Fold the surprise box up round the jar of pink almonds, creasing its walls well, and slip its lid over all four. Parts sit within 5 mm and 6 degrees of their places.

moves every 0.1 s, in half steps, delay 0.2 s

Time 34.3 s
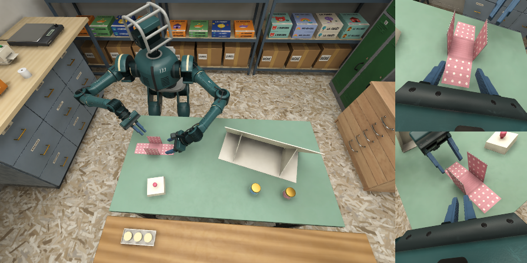C556 R412719387567565464452500412013e316701447 L449725371425566504505500600067e531694433

R440520472498464499500 L464444535499500492470e494458498
R448530469498464499500 L444462526499500492500
R464538462498464499500 L446480514
R481550455498464499500 L472492505500500497500
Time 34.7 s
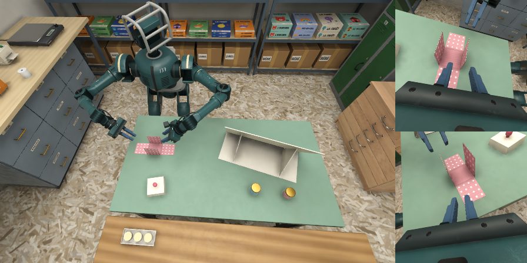C556 R399723380575564482476500403017e315706448 L442713378429570504506501600031e529685433

R496546465498472499506 L494498500
R502524483
hold
R498500499
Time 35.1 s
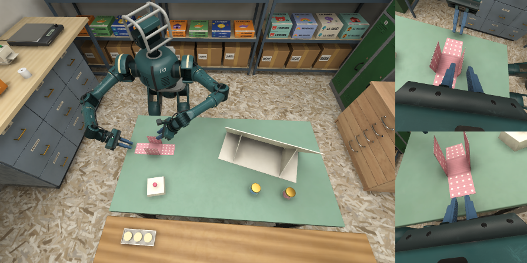C556 R396731373578563497496500400017e323709442 L438712379430571504506501600028e528684432

R498500499502500501506
R500500500502500501506
R500500500500500500497
R500500500
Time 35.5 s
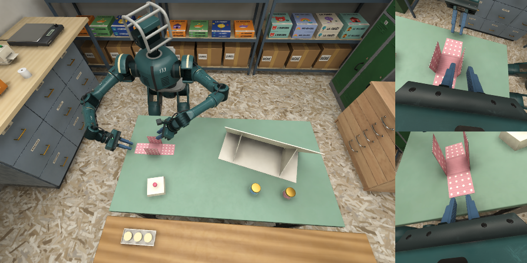C556 R396731373577563497495500400023e323709442 L438712379430571504506501600028e528684432

hold
hold
L490514502500500500496
L479528503497502500492
L476530503
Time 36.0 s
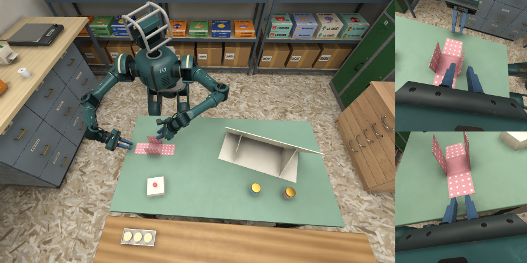C556 R396731373578563496495500400020e323709442 L438712379430571503506501600028e527684431

L482520503
L492510501
hold
hold
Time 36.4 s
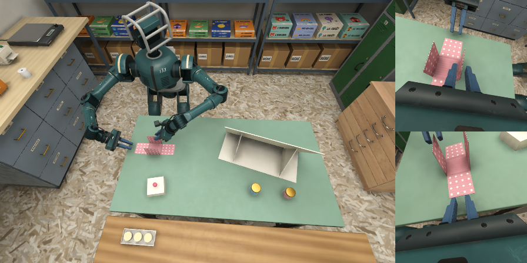C556 R396731373577563496495500400020e323709442 L433717380430571503507502600020e526686430

L500498500500500500480
hold
hold
hold
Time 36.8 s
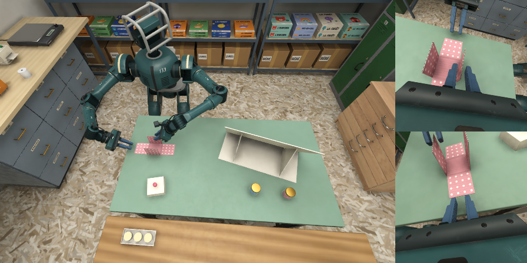C556 R396731373577563496495500400020e323709442 L433717379430571503507502600010e526686430

hold
hold
L500500500499500502500
R498504499499500502500 L506494500499500507500
R497506497499502502500 L511488499501498514500
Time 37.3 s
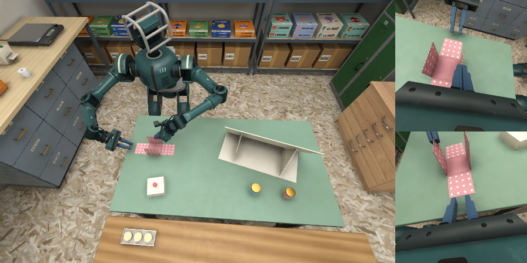C556 R396731373577563496495500400020e323709442 L433717379430571503507502600000e526686430

R500508497 L514486499501498517500
R506508500 L511488499501500514500
R516506500 L506492500501500508500
R524504500
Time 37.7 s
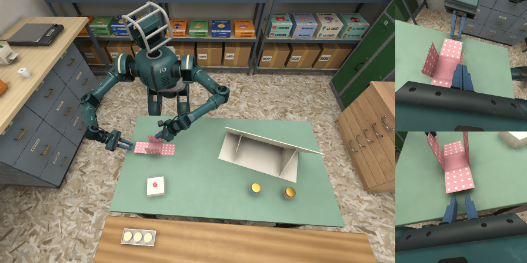C556 R396733373577564495494500400020e323710442 L436714379423563503506502600000e530689432

R525502498 L500500500
R521500497
R513490498 L494506500500502494500
R511480499 L489512501500502487500
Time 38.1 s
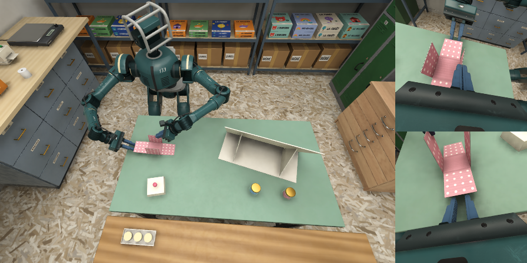C556 R401733372577564495495499400020e325710440 L436714379422562503505502600000e530690433

R514472499 L486516501499500483500
R523466498 L490516499497500485500
R530464499 L496508499499500492500
R535468499 L498504499501500496500
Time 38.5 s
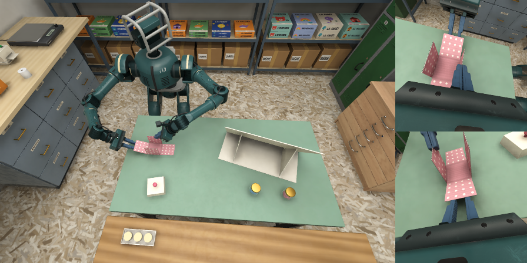C556 R404728372577564495495500400020e327707439 L434717379429570503506503600000e527687430

R541474498 L500502500
R545480496
R546488495
R548496496
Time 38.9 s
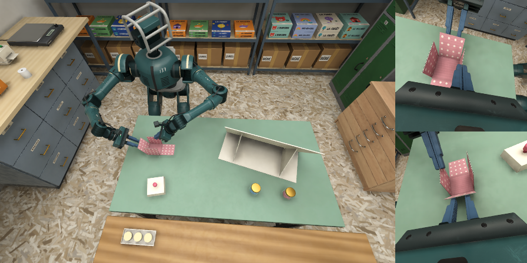C556 R413722372577564496495500400020e332705435 L434717379430571503506502600000e526686430

R547506498
R545510496
R539516497
R532520496
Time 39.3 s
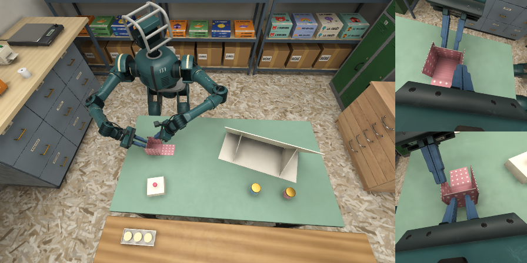C556 R423722371577564496495500400020e338704432 L434717379430571503506502600000e526686430

R525522498
R521522500
R518522500
R516522500
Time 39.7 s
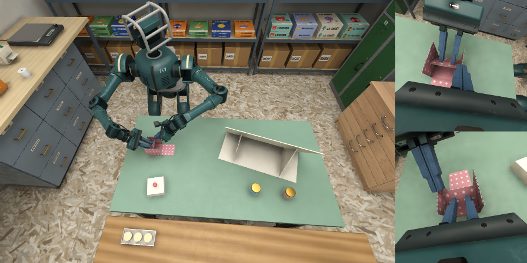C556 R429727371577564496495500400020e342706431 L434717379430571503506502600000e526686430

R513518500
R511516499
R507512498
R504510498
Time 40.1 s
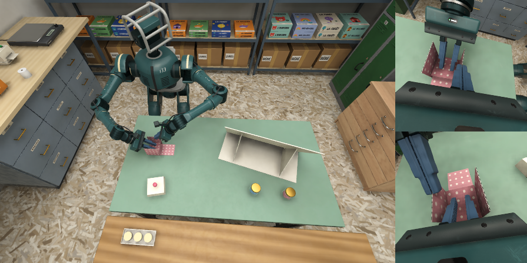C556 R432730371577564495495499400020e344708430 L434717379430571503506502600000e526686430

hold
hold
hold
hold
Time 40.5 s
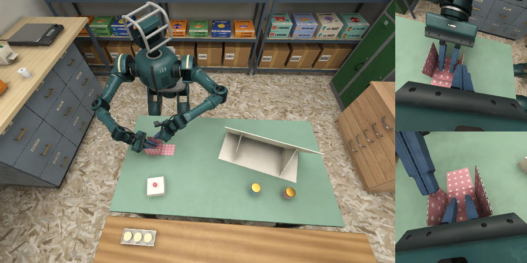C556 R432732370577564495495499400020e344709430 L434717379430571503506502600000e526686430

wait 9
R500500500
R497492500
R492482501
R486478501
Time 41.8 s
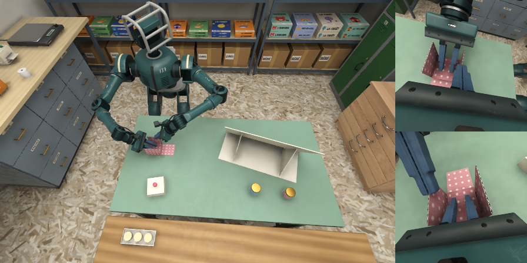C556 R432731370577564495495500400020e344708430 L434717379430571503506502600000e526686430

R483480501
R482478500
R479478500
R473478501
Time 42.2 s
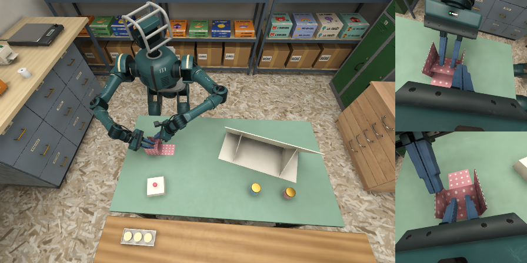C556 R429726371577564495494499400020e342706431 L434717379430571503506502600000e526686430

R469480500
R465484501
R462490502 L500502500500500500520
R462494502
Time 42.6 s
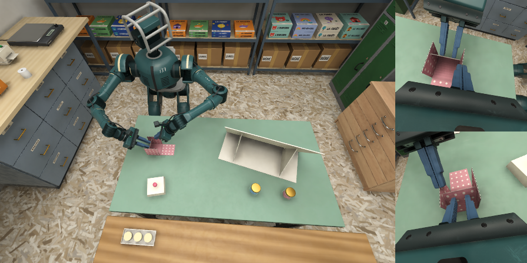C556 R422722371577564495494499400020e338704432 L434717379430571503506502600000e526686430

R462494502502500501503
R469474502500500503500 L500496500
R477454502499500504504 L506492500
R494454508498500506500 L520480498
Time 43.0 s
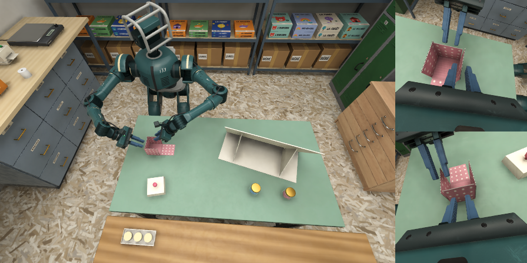C556 R414719371576564495494500400023e333703434 L434718379430571503506502600020e526686430

R505466515499500507500 L538472496
R519482524500500506500 L556482487500500497500
R532494530500500506504 L570498476501500493500e515488513
R541502535499500507500 L580512465501500490500e511492509
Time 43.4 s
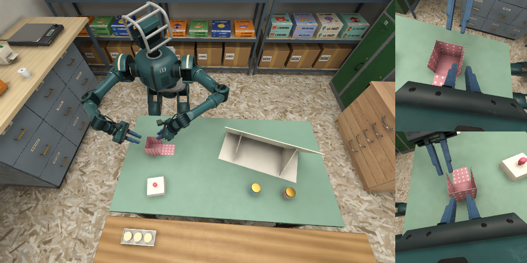C556 R415712375574567495494499400024e333698434 L441713378431572503506502600020e529685432

R541504535 L581520461502500489500
R526504525 L575532464502500489500
L564544471500500487500
L544566480500500487500
